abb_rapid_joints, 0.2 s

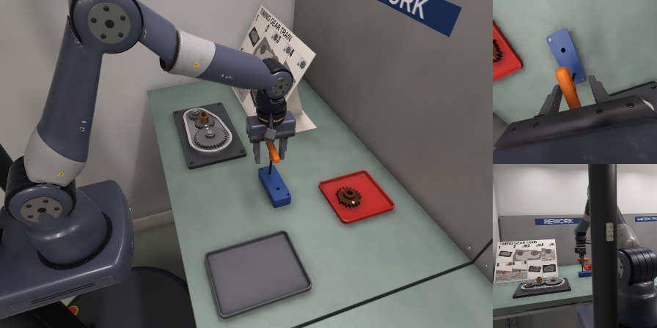R joints -4 40 77 0 63 101, 558 37 92, 0 -1 -100, -99 11 0, 54. Torso joints 491. Base. Camera 309 -533 664, 22 68 -69, 95 -33 -2
MoveAbsJ [-4.3,40.1,76.7,-0.4,63.1,100.9], vmax, fine, tool0;
g_MoveTo 53.9;
Set_torso [491.1];
Set_base [0.0,0.0,0.0];

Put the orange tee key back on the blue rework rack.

MoveAbsJ [-4.4,38.3,75.3,-0.4,66.3,100.9], vmax, fine, tool0;
g_MoveTo 65.6;
Set_base [0.1,0.2,0.0];
